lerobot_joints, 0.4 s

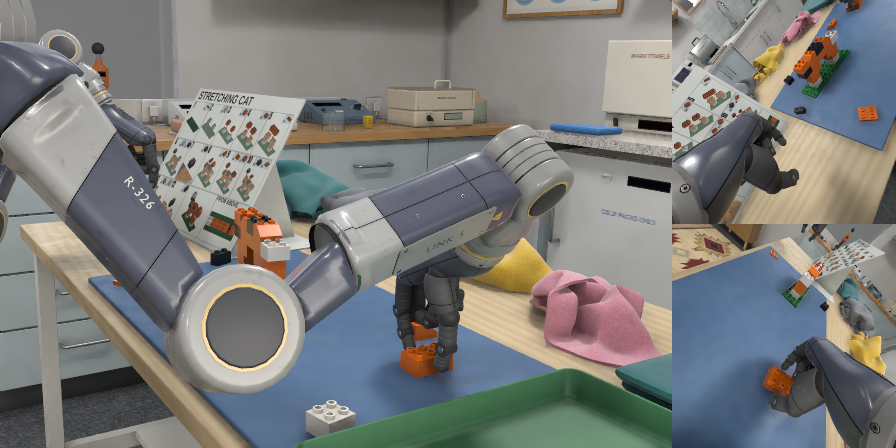R joints 33 47 -32 66 63 -103 -81, 521 -217 33, 0 0 -100, 2 100 0, 26, tips 14 18 125, 15 75 125, 6 43 74, -10 41 66, -21 39 60. L joints 70 34 -24 107 57 -114 -43, 378 390 122, 0 0 -100, -86 51 -1, 25, tips 15 -19 124, 15 -75 125, 6 -44 74, -10 -40 66, -21 -39 59. Torso joints 535. Base. Camera 44 -829 338, 50 84 -22, 86 -51 2
{"right_j1.pos": 32.5, "right_j2.pos": 46.9, "right_j3.pos": -32.5, "right_j4.pos": 66.0, "right_j5.pos": 62.6, "right_j6.pos": -103.4, "right_j7.pos": -80.6, "right_grip.pos": 27, "right_thumb_x.pos": 14.5, "right_thumb_y.pos": 18.4, "right_thumb_z.pos": 124.9, "right_index_x.pos": 15.0, "right_index_y.pos": 74.9, "right_index_z.pos": 125.5, "right_middle_x.pos": 6.1, "right_middle_y.pos": 43.3, "right_middle_z.pos": 74.2, "right_ring_x.pos": -9.7, "right_ring_y.pos": 40.7, "right_ring_z.pos": 65.9, "right_little_x.pos": -21.4, "right_little_y.pos": 39.5, "right_little_z.pos": 59.7, "left_j1.pos": 70.1, "left_j2.pos": 34.2, "left_j3.pos": -24.0, "left_j4.pos": 107.1, "left_j5.pos": 57.1, "left_j6.pos": -114.3, "left_j7.pos": -42.7, "left_grip.pos": 26, "left_thumb_x.pos": 15.0, "left_thumb_y.pos": -18.8, "left_thumb_z.pos": 124.4, "left_index_x.pos": 15.4, "left_index_y.pos": -74.7, "left_index_z.pos": 125.0, "left_middle_x.pos": 6.0, "left_middle_y.pos": -43.6, "left_middle_z.pos": 74.0, "left_ring_x.pos": -10.0, "left_ring_y.pos": -40.5, "left_ring_z.pos": 66.0, "left_little_x.pos": -21.4, "left_little_y.pos": -39.0, "left_little_z.pos": 59.2, "t1.pos": 534.7, "forward.pos": 0.0, "left.pos": 0.0, "turn_left.pos": 0.0}

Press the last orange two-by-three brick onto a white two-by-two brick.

{"right_j1.pos": 32.6, "right_j2.pos": 46.4, "right_j3.pos": -32.6, "right_j4.pos": 65.8, "right_j5.pos": 62.3, "right_j6.pos": -103.1, "right_j7.pos": -80.9, "right_grip.pos": 27, "right_thumb_x.pos": 14.7, "right_thumb_y.pos": 18.4, "right_thumb_z.pos": 124.8, "right_index_x.pos": 14.2, "right_index_y.pos": 74.3, "right_index_z.pos": 125.8, "right_middle_x.pos": 6.1, "right_middle_y.pos": 43.3, "right_middle_z.pos": 74.3, "right_ring_x.pos": -9.7, "right_ring_y.pos": 40.7, "right_ring_z.pos": 66.0, "right_little_x.pos": -21.2, "right_little_y.pos": 39.5, "right_little_z.pos": 59.7, "left_j1.pos": 70.1, "left_j2.pos": 34.2, "left_j3.pos": -24.0, "left_j4.pos": 107.1, "left_j5.pos": 57.1, "left_j6.pos": -114.3, "left_j7.pos": -42.7, "left_grip.pos": 26, "left_thumb_x.pos": 15.6, "left_thumb_y.pos": -18.7, "left_thumb_z.pos": 124.4, "left_index_x.pos": 15.3, "left_index_y.pos": -74.6, "left_index_z.pos": 125.0, "left_middle_x.pos": 5.8, "left_middle_y.pos": -43.8, "left_middle_z.pos": 73.8, "left_ring_x.pos": -10.0, "left_ring_y.pos": -40.3, "left_ring_z.pos": 65.7, "left_little_x.pos": -21.2, "left_little_y.pos": -39.1, "left_little_z.pos": 59.3, "t1.pos": 534.7, "forward.pos": 0.1, "left.pos": 0.0, "turn_left.pos": 0.0}
